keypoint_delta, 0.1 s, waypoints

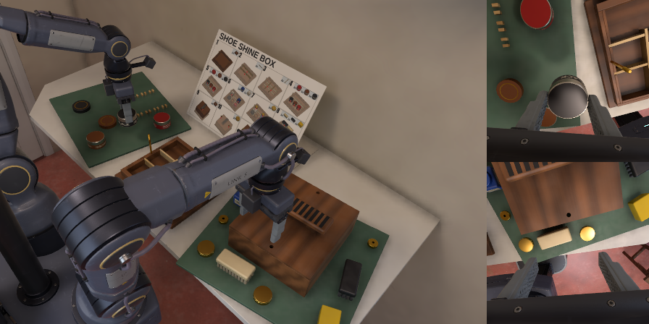R 72 701 525, 0 100 0, 68 0 -73, 80. L -295 785 965, 0 100 0, 40 0 -92, 53. Base. Camera 1825, 4 71 70, 100 -5 0

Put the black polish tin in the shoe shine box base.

R500500500500501499501500500 L531480420486500506510500494 B500500500
